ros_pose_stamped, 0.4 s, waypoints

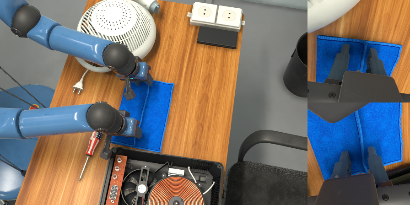R 648 -59 29, 26 21 -94, 96 0 27, 31. L 643 128 28, 27 22 -94, 96 0 27, 32. Camera 809 -438 1108, -10 41 -90, 98 20 -1
right_pose: {position: {x: 0.6483, y: -0.0594, z: 0.0285}, orientation: {x: 0.685, y: 0.708, z: 0.169, w: 0.021}}
right_gripper: {position: 0.0315}
left_pose: {position: {x: 0.6434, y: 0.1276, z: 0.0285}, orientation: {x: 0.686, y: 0.706, z: 0.174, w: 0.020}}
left_gripper: {position: 0.0325}

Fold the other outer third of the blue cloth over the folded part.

right_pose: {position: {x: 0.6899, y: -0.0583, z: 0.0637}, orientation: {x: 0.792, y: 0.578, z: 0.193, w: 0.016}}
left_pose: {position: {x: 0.6850, y: 0.1272, z: 0.0641}, orientation: {x: 0.793, y: 0.577, z: 0.193, w: 0.017}}
left_gripper: {position: 0.0355}
